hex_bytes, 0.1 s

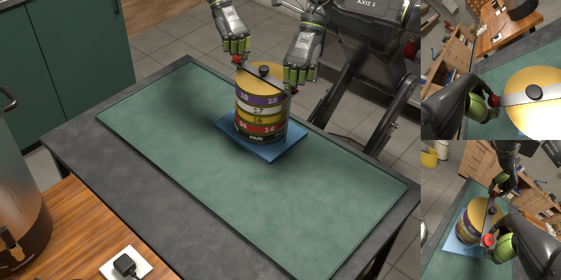R 52 666 1007, 0 100 0, 51 0 -86, 18, tips 15 24 124, 16 71 125, 6 44 74, -10 40 66, -22 39 60. L 183 667 868, 0 100 0, 46 0 89, 16, tips 15 -24 125, 15 -68 126, 6 -43 74, -10 -40 66, -22 -39 60. Camera 899, -2 70 71, 100 3 0

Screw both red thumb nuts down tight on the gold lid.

8087FB7FB7FF802860DB98018158008008008008008008008008008008008008008097FD80080080087DE1E7F97E48008007E37F6800800800800800800800800800
